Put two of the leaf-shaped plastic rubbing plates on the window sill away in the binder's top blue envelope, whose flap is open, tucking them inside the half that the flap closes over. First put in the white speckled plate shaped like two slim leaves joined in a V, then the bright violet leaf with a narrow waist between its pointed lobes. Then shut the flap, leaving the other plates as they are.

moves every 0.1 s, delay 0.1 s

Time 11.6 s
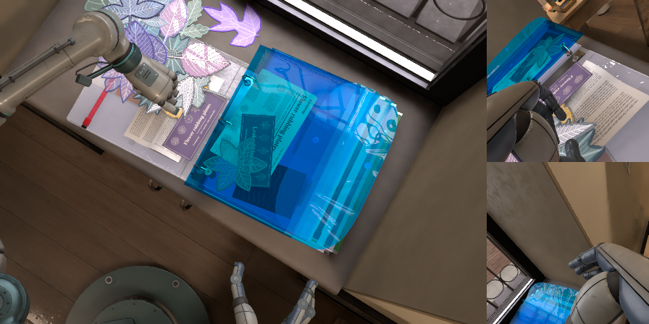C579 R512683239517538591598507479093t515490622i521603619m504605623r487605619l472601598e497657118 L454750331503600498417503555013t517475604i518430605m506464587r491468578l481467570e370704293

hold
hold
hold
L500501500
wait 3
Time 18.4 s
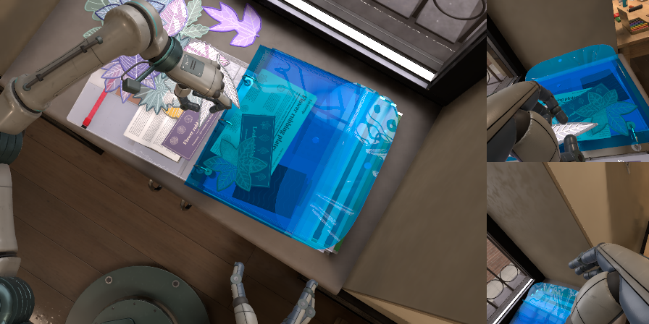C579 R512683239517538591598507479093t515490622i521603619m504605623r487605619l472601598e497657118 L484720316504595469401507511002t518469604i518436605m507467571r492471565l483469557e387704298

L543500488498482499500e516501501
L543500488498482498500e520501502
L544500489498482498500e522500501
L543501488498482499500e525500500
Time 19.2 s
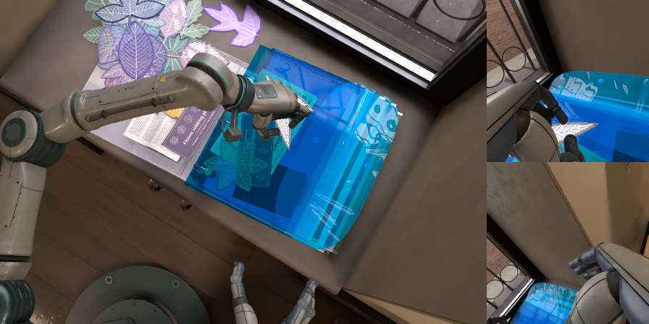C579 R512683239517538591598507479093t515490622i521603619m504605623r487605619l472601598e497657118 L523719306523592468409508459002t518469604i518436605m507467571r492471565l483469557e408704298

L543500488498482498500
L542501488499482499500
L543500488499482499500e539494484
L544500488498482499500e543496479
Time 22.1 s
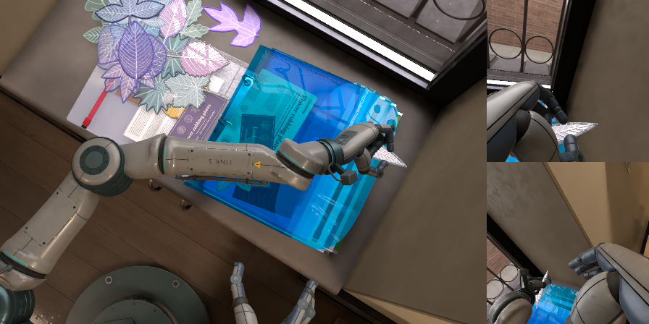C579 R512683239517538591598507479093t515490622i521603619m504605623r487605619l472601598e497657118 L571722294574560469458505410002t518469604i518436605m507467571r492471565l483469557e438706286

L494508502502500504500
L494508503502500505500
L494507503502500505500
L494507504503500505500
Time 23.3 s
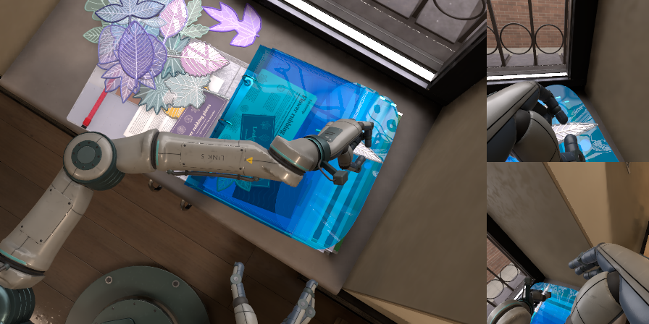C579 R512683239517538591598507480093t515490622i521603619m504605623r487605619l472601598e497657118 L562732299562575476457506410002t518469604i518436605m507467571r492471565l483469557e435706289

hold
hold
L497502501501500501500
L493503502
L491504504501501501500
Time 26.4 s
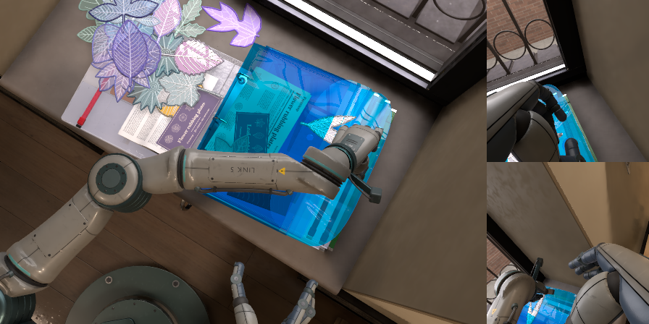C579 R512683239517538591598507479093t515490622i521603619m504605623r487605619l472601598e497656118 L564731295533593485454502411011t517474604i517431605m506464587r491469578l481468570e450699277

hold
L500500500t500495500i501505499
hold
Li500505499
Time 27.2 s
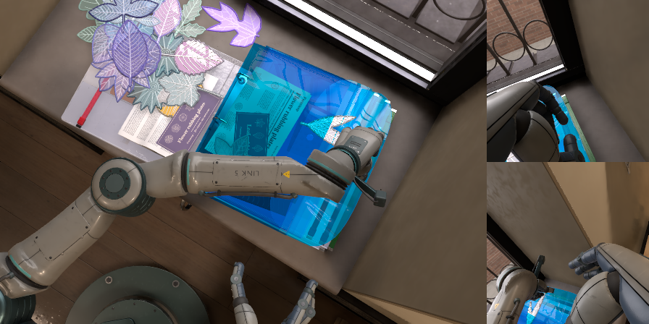C579 R512683239517538591598507479093t515490622i521603619m504605623r487605619l472601598e497656118 L564731294532594486454502411002t517468604i518438604m506464587r491469578l481468570e450699276

Lt500496500
L498501502500500501500t500496500i500503500
L496502502t500496500
L494502502t500497500
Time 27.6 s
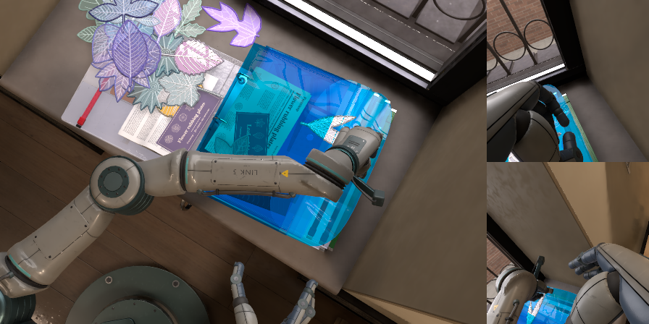C579 R512683239517538591598507479093t515490622i521603619m504605623r487605619l472601598e497656118 L563731295531594486454502411000t517464604i519442603m506464587r491469578l481468570e450699277

L494503502t500500499i500502499m500500499l501500500
L493503503t501498498i501504498m500502496r500501496l502501497
L493503503t500501500i500501500m500501500r500499500l501500501
L493503503t500499500i500498501m500500501r500499501
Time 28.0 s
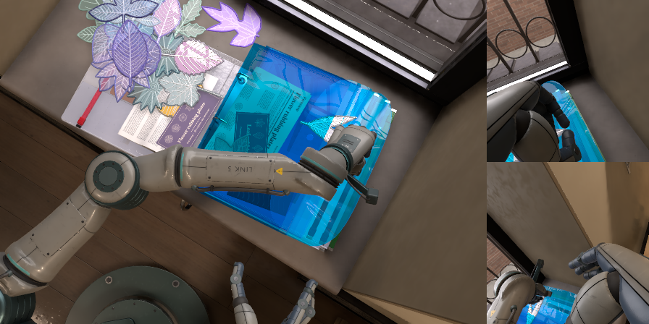C579 R512683239517538591598507480093t515490622i521603619m504605623r487605619l472601598e497656118 L561732295531594486454502411000t517462603i519444603m506464586r491469578l481468570e447699279

L493503503t500500501m500499502l500499502
L492503503
L492503503
L493503504499500500500
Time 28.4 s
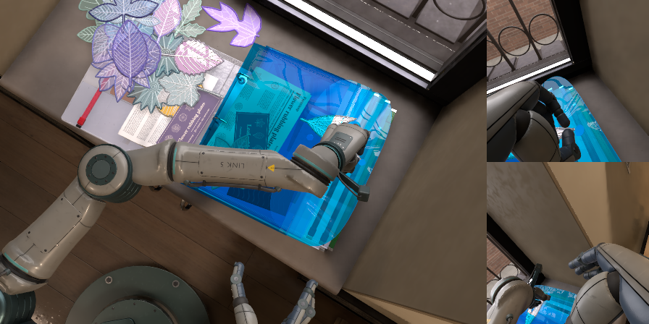C579 R512683239517538591598507480093t515490622i521603619m504605623r487605619l472601598e497657118 L558733297531594486454502411000t518462604i519443604m506464587r491468578l481468570e444699282

L494503504498500501500t499499500
L496502503
L498501501i499501499
Lt500498499
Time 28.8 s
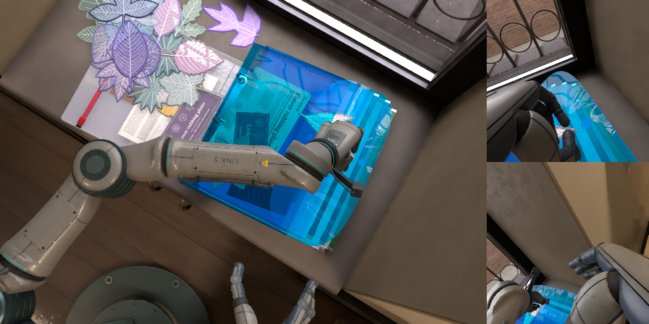C579 R512683239517538591598507480093t515490622i521603619m504605623r487605619l472601598e497656118 L555734298531594485454500411000t518462604i519442604m506464587r491468578l481468570e441700284

Li500503498r500501499
Lt501496498i501505497m500501496r500501496l501501497
Lt501495497i501506497m500502496l502501496
Lm500502496r500501496
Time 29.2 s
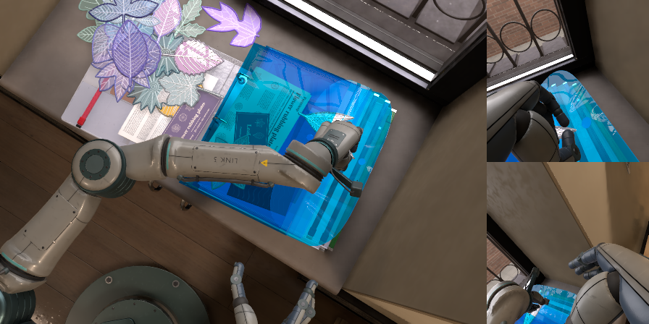C579 R512683239517538591598507479093t515490622i521603619m504605623r487605619l472601598e497656118 L555734298530594485454500411000t517462604i519442604m506464587r491469578l481468570e441699284

Lm500502496r500501496l502500496
L499500501m500502496r500501496l502500496
L497500502499499500500m500501496r500501496
L495501503498499501500m500501496r500501496l501501496
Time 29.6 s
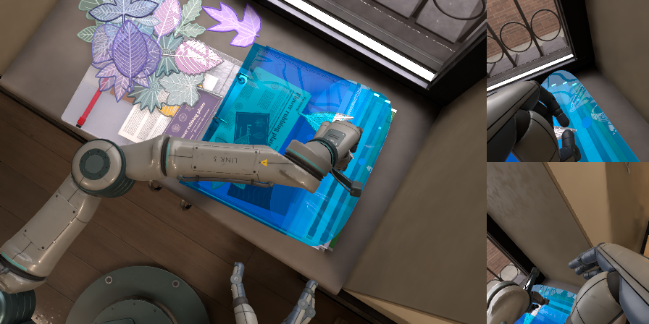C579 R512683239517538591598507479093t515490622i521603619m504605623r487605619l472601598e497656118 L555734298530594485454500411000t517462604i519442604m507467580r491470573l483469563e441699284

L494501504498500501500i501505497m500501496r500501496l500501496
L494501504498500501500m500501496r500501496
L495501502t501497499m500501496r500501496l500500498
L495501502499500501500t500500501i500500501m500500497e498504502
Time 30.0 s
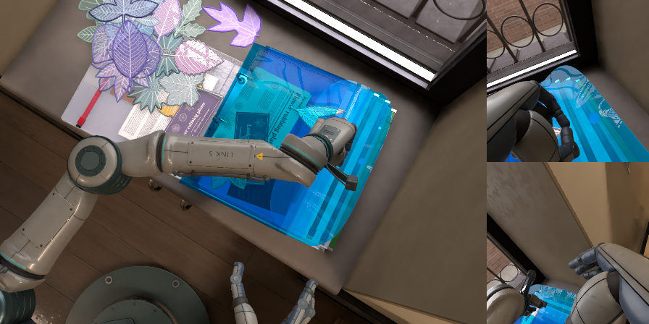C579 R512683239517538591598507480093t515490622i521603619m504605623r487605619l472601598e497656118 L552734299529594482455497411000t518459602i520446602m507468576r492471569l483470559e439700286

L496501502499500501500m500499500r500499498l500499502
L497501502m500499503r500499501l500499504
L498499501499500500500i500499500m500499505r500499503l500499506
Lt500502501i499498501m500498508r500499506l499499508
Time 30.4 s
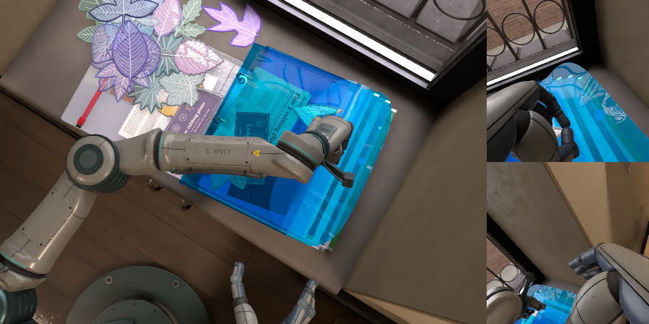C579 R512683239517538591598507479093t515490622i521603619m504605623r487605619l472601598e497658117 L551735300528594481455496411000t518459603i520445603m507467574r492471568l483469560e438701286

Lm500498507
Lr500499503
Lm500499503r500499503l500499502
Lm499499503r499499503l500499502
L501500498m499499503r499499503
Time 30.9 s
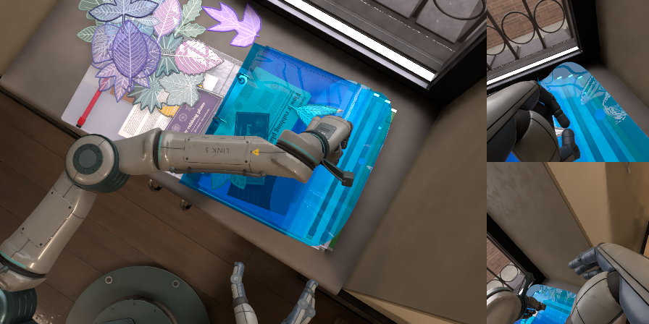C579 R512683239517538591598507479093t515490622i521603619m504605623r487605619l472601598e497657117 L550735300528594480455495411000t517461604i519443604m507465583r492469575l482468567e438701286

L503500496m500499503
L504500495m500499502r500500501l501500501
L503501495l501500502
L501502496l500500501
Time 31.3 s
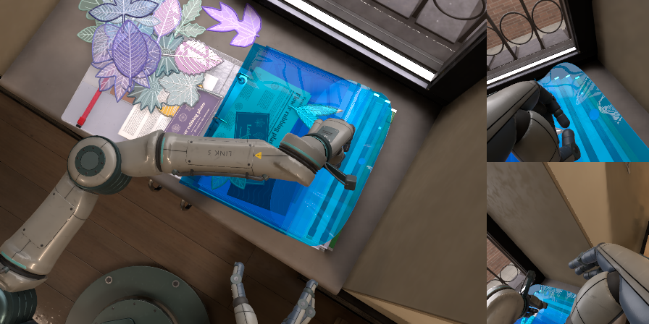C579 R512683239517538591598507479093t515490622i521603619m504605623r487605619l472601598e497657117 L552735298528594480455495411000t518461604i519443604m506464586r491469578l482467569e439700286

L500502498l500500501
L497502501498500501500l500500501
L495502503497500502500
L494502504496500502500
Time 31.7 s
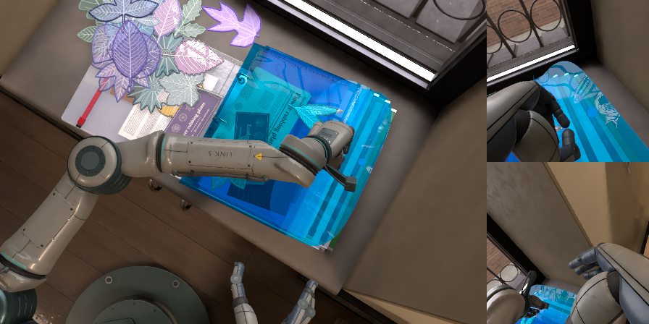C579 R512683239517538591598507479093t515490622i521603619m504605623r487605619l472601598e497657117 L551735298527594479455493411000t518461604i519443604m506464587r491469578l482468570e439700286

L493502504496500502500
L493502504496500501500
L494502503497500501500
L494501503
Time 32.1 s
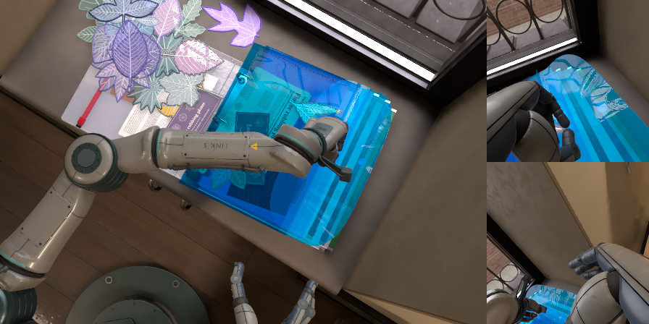C579 R512683239517538591598507480093t515490622i521603619m504605623r487605619l472601598e497657117 L548736299525593474455487411000t518461604i519443604m506464587r491469578l482468570e437701287

L495501503
L497501502
Li500500499
hold
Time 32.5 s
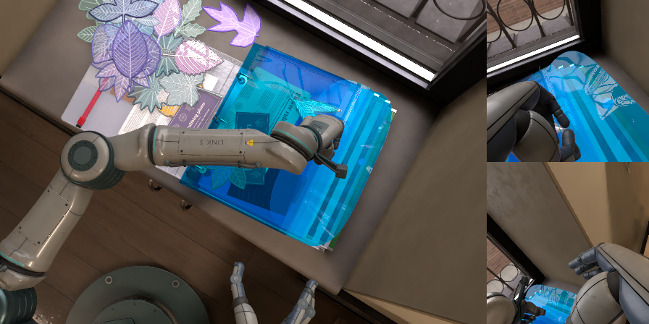C579 R512683239517538591598507480093t515490622i521603619m504605623r487605619l472601598e497657117 L546737300525593473455486412000t518461604i519443604m506464587r491469578l482468570e436701288

hold
L500489500t500502500i500497500
L499480502t499515500i498484502
L490480513502500502500t498520502i497477501e495495502
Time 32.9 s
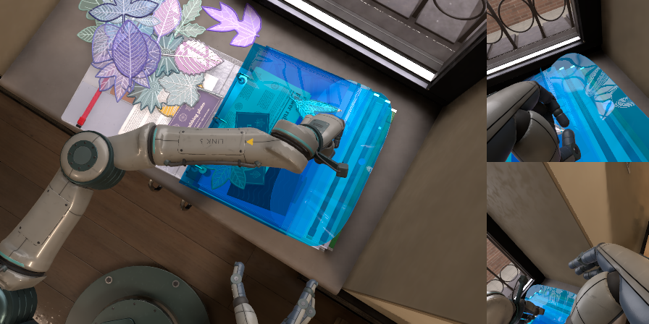C579 R512683239517538591598507479093t515490622i521603619m504605623r487605619l472601598e497657117 L546734300525593473455486412000t517462604i519441603m506464587r491469578l482468570e436700288

L479487527503499503500t498516502i497483501e489498507
L470492540504498504500t500509501i499493500e480498511
L465494547505498505500e477498511
L463495548506499505500e476498511
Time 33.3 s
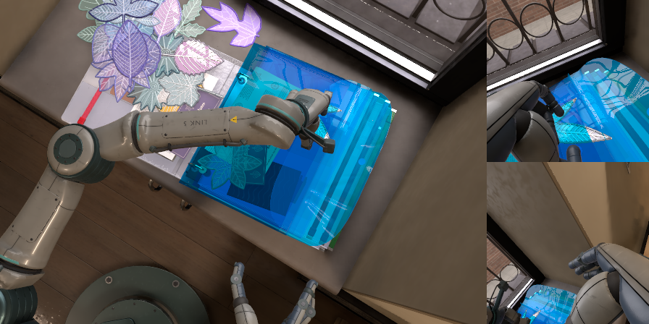C579 R512683239516538591598507480093t515490622i521603619m504605623r487605619l472601598e497658117 L538729311521595477457488410023t516480606i516422605m506464587r491469578l482468570e431698290

L462495549506498505500e478500510
L462495548506498505500e478499508
L462497549506498505500e481500507
L462496549506498505500e484500506
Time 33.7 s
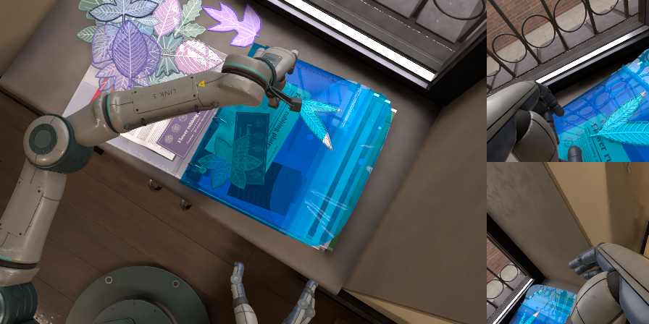C579 R512683239516538591598507480093t515490622i521603619m504605623r487605619l472601598e497658117 L519727335514598488461494408024t517482606i516422605m506464587r491469578l482468570e421698295

L463496547506498505500e487499505
L464499547506498505500e487500503
L467502545505499504500e492501503
L471508541505499504500e494503502
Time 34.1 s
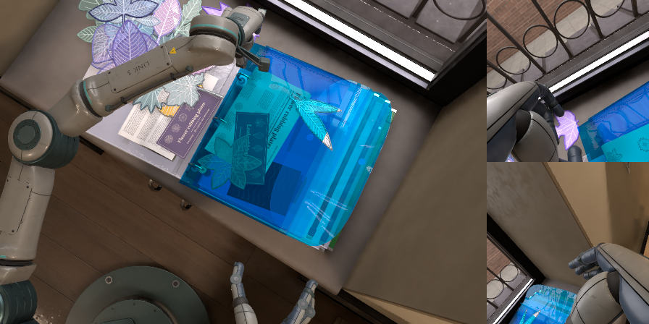C579 R512683239517538591598507480093t515490622i521603619m504605623r487605619l472601598e497657117 L503726357507600496463499407024t517482606i516422605m506464587r491469578l482468570e414698297

L476514537504499503500e496504501
L479518534503499502500e499506501
L482520530503499502500
L485517524
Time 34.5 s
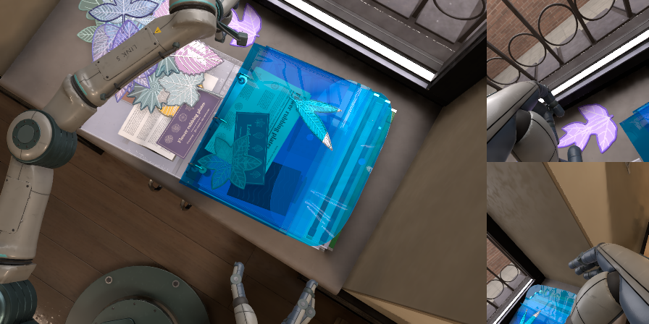C579 R512683239517538591598507479093t515490622i521603619m504605623r487605619l472601598e497657117 L492732373502600501465502407024t517482606i516422605m506464587r491469578l482468570e413699297

L490512516502499501500
L495507508
hold
hold
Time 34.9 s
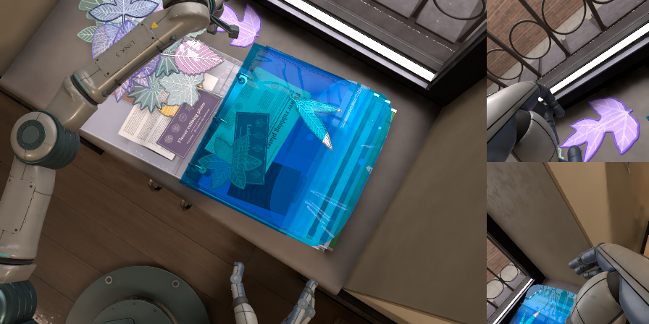C579 R512683239517538591598507479093t515490622i521603619m504605623r487605619l472601598e497657117 L488737379501600503465503406024t517482606i516422605m506464587r491469578l482468570e414701297

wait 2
L505507501500503500500
L510516502500506500500
L513524502500508500500
L514527502501509500500
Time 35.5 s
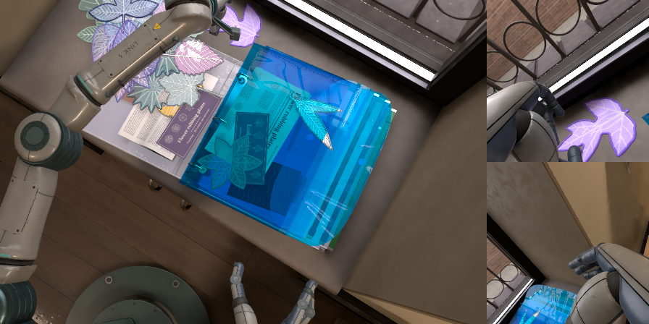C579 R512683239517538591598507479093t515490622i521603619m504605623r487605619l472601598e497657117 L490739379501600503463503407024t517482606i516422605m506464587r491469578l482468570e416702297

L510523502501506499500
L506519501500503499500
L502516501
L501513500
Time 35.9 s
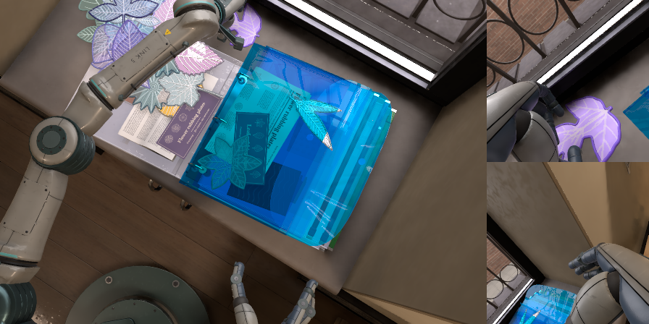C579 R512683239517538591598507479093t515490622i521603619m504605623r487605619l472601598e497657117 L495750380502600503453504412024t517482606i516422605m506464587r491469578l482468570e420706295

L499507500
hold
hold
L501500500
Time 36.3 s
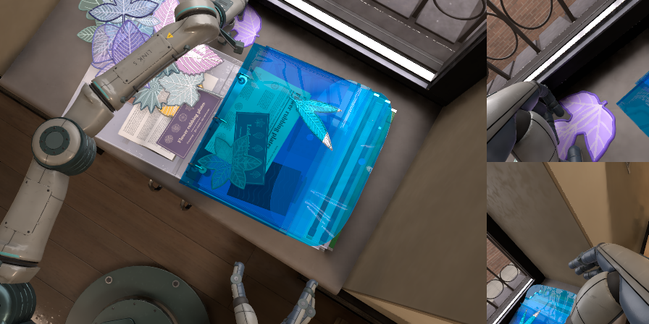C579 R512683239517538591598507479093t515490622i521603619m504605623r487605619l472601598e497657117 L495753380502600503453504412024t517482606i516422605m506464587r491469578l482468570e420707296

hold
hold
hold
L500501501499500501500
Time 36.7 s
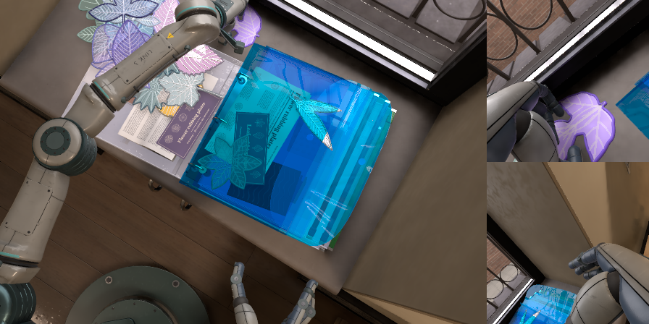C579 R512683239517538591598507479093t515490622i521603619m504605623r487605619l472601598e497657117 L495754380502600503453504412024t517482606i516422605m506464587r491469578l482468570e420707295

L501503501
L501505500
L500505500
L500504500499500500500
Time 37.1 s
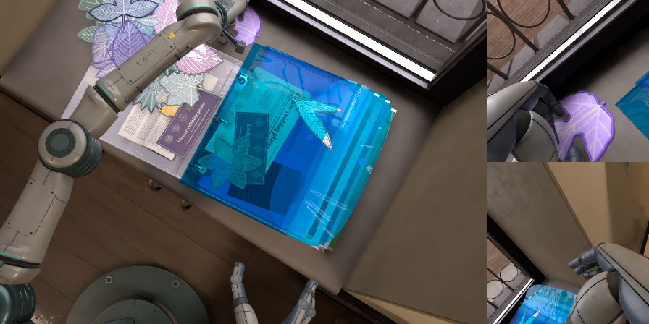C579 R512683239517538591598507479093t515490622i521603619m504605623r487605619l472601598e497657117 L495755380501600502453503412024t517482606i516422605m506464587r491469578l482468570e422707295

L500505501t499500500
L500504501
L500503501
hold
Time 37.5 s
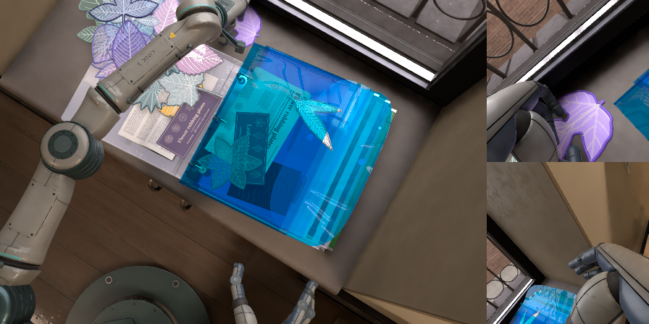C579 R512683239517538591598507479093t515490622i521603619m504605623r487605619l472601598e497657117 L495755380501600501453502412023t516481606i516422605m506464587r491469578l482468570e424707294

hold
L500502501
Lt500501500
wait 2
Lt501496498i500505500
hold
L500503501500500501500t501496498i501505500
Lt501495499i501505500
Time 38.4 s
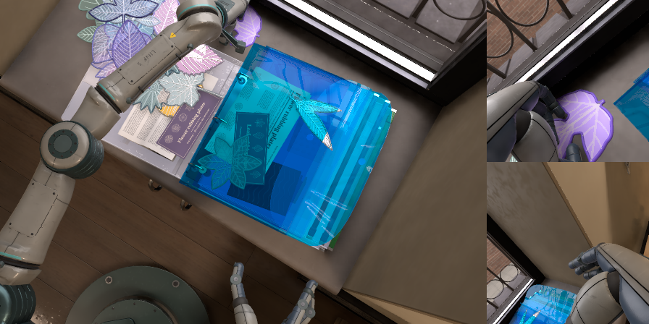C579 R512683239517538591598507479093t515490622i521603619m504605623r487605619l472601598e497657117 L495755380501600501453502412019t517478605i517425605m506464587r491469578l482468570e424707294

Lt500495500
Lt500496500i500504500
Li500504500
Li500504500
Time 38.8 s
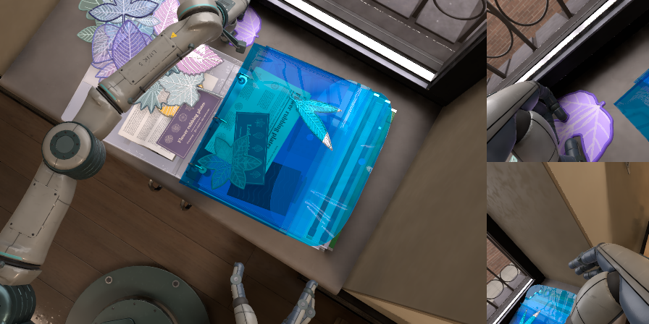C579 R512683239517538591598507479093t515490622i521603619m504605623r487605619l472601598e497657117 L495755380501600501453502412012t517473604i517429605m506464587r491469578l482468570e424707294

Lt501498500i500499501
hold
Lt500497500
Lt500497500
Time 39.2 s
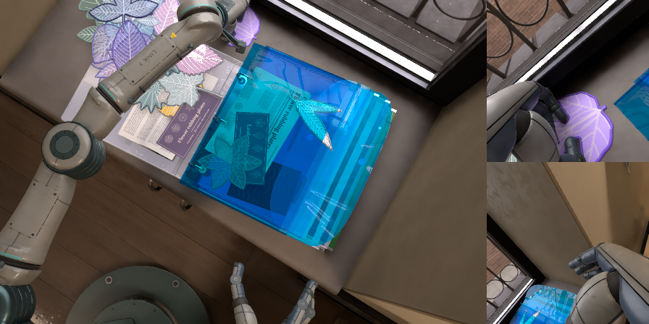C579 R512683239517538591598507479093t515490622i521603619m504605623r487605619l472601598e497657117 L495755380500600502453502412009t518472604i518431605m506464587r491469578l482468570e424707294

Lt500501500i499500500
Lt500500499i500503499m500500499r500500498l501500499
Lt500497498i501506498m500502496r500501496l501501496
Lt500495498i501506498l502501496
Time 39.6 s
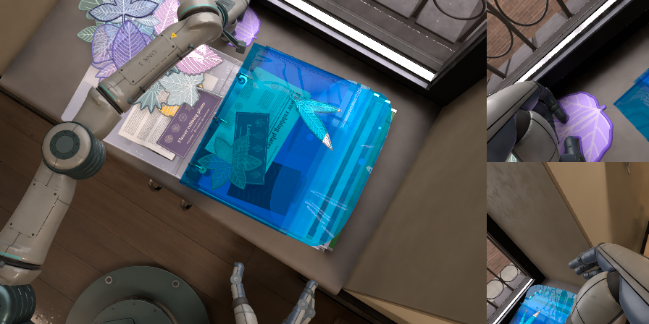C579 R512683239517538591598507479093t515490622i521603619m504605623r487605619l472601598e497657117 L495755380500600501453502412009t518471604i517431604m506464586r491469578l482468569e424707294

L499502500501500499500i501506498m500502496r500501496l502501496
Lt501494498m500502496r500501496l502500496
Li501506498m500502496r500501496l501501496
Li501505499m500501496r500501496l501501496
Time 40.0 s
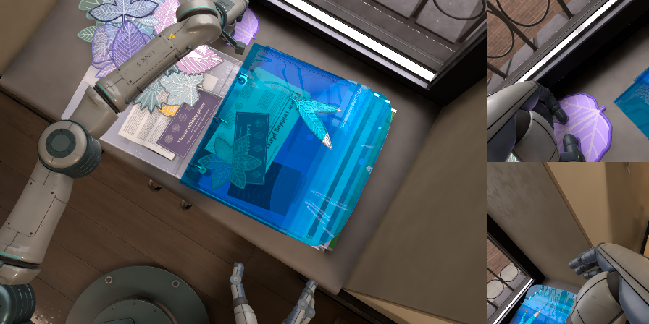C579 R512683239517538591598507480093t515490622i521603619m504605623r487605619l472601598e497657117 L495755380501600502453503412004t518469602i518434604m506466581r491470574l484469564e422707295

L501502500t500497500m501501496r500501496l500501496
Li501505499m501501496r500501496
Lt500497501i500504499m500501496r500501496l500500498
Lt500497500i500505499m500500496r500500496l500499498
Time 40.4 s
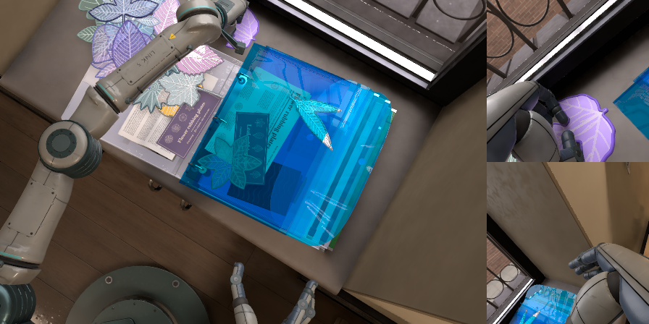C579 R512683239517538591598507479093t515490622i521603619m504605623r487605619l472601598e497657117 L495756380501600502453503412000t518464601i519438603m507468576r492471569l484470559e423707295

Lt500497500r500500496
Lt501496500i501505499m500500497r500500496
Lt501496500i501504499m500499498
Li501504499m500499498r500500497
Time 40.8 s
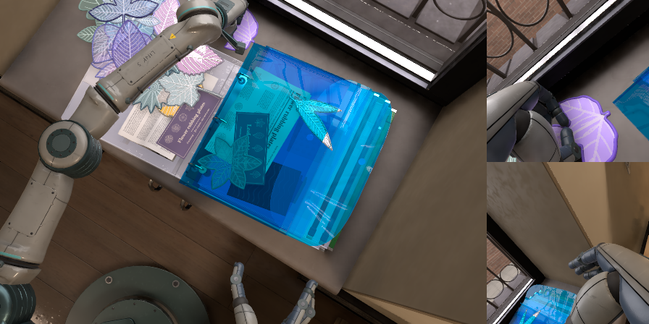C579 R512683239517538591598507479093t515490622i521603619m504605623r487605619l472601598e497657117 L495756380501600502453503412000t518460601i519442602m507468572r492472566l483469557e423707295

Lt500497500
L500499500t499503503i499498501m500500503r500499501l500500502
L500497500t498511505i498489503m500498510r500500503l500500505
L499496500500501500500t497519505i497482503m499498510r500499508l499499509
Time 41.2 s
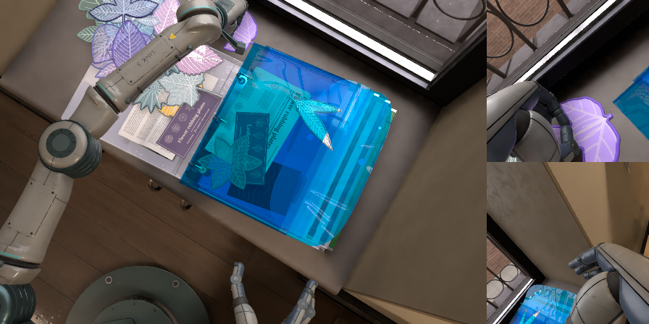C579 R512683239517538591598507479093t515490622i521603619m504605623r487605619l472601598e497657117 L495755380501600502453503412000t518458602i519443603m507468572r492471566l483469557e423707295

L499497498t498519502i498483502m499498507l499499512
L499498497t499514501r500499505
L499498498t500509499m500499503r500499503l500500504
L498499497t501502500m500498506r499499503l500499502
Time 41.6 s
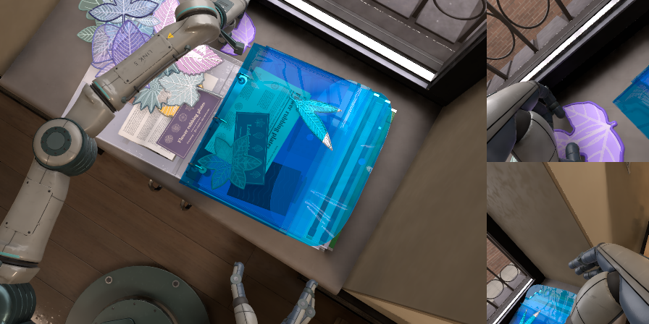C579 R512683239517538591598507480093t515490622i521603619m504605623r487605619l472601598e497657117 L495754379501600502452503412019t516479605i517425605m506465581r492470575l482468568e420707295

L497500495499499500500l501499502
L497501496r499499502
Li500501500r500499501
L500502500
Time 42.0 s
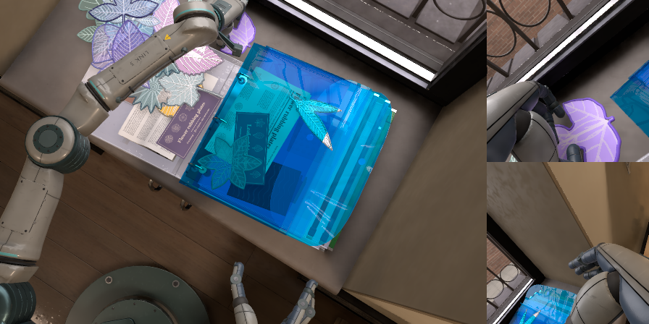C579 R512683239517538591598507480093t515490622i521603619m504605623r487605619l472601598e497657117 L494754378501600502453502412021t517480605i517424605m506464586r491469578l482468570e417706296

L500503500
hold
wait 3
Lt500496499i500505500
L500501500500499501500
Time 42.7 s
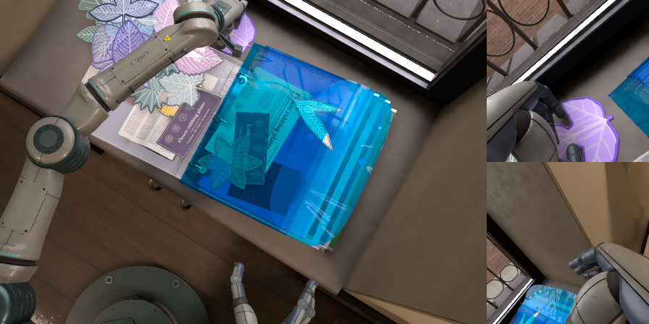C579 R512683239517538591598507479093t515490622i521603619m504605623r487605619l472601598e497657117 L494755378501600502453502412020t517480605i517425605m506464586r491469578l482468570e417707296

L501502499500497501500t500496499
L503501498499496500500t500497499i500504499m500500499r500500499
L504500498499495500500t501492497i502509496m500502496r500501496l501501497
L504501499499493501500t501488496i502513494l502501496
